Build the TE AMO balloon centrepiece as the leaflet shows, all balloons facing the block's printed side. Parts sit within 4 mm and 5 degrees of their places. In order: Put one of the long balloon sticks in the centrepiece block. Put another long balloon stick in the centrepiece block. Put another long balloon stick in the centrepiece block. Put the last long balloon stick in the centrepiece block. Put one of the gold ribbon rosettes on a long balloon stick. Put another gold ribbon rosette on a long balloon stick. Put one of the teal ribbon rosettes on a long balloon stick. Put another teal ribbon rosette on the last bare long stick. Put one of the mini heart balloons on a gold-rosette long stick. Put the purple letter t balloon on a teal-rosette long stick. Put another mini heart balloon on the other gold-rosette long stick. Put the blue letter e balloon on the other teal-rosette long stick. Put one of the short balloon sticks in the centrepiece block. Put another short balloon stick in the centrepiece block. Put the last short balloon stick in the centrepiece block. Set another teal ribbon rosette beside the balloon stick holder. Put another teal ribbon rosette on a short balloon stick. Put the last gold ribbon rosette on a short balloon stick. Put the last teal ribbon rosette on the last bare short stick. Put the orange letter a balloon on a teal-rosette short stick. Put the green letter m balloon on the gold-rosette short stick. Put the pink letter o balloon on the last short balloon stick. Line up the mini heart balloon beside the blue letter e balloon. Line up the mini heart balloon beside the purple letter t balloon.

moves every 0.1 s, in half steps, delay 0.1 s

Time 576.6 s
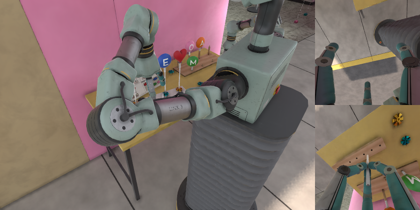C542 R623703597500600499410500544004t500490646i510505647m492505647e654613542 L487613389499600499566501575142t500582647i571459647m429459647e474581326

R414486415500490500500
R401488402500490500500
R397492398500490500500
R397496398500488500500e471490514
R399496400500488500500e457490519
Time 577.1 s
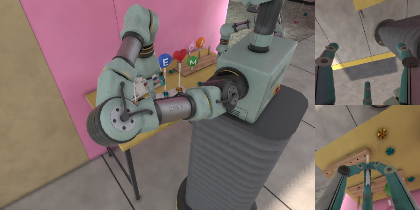C542 R606702582500600500408500538004t500490646i510505647m492505647e655612541 L487613389499600499566501575142t500582647i571459647m429459647e474581326

R399498400500488500500
R401500398500490500500
R399502398498490500500
R397500400498490500500
R395500403498488500500
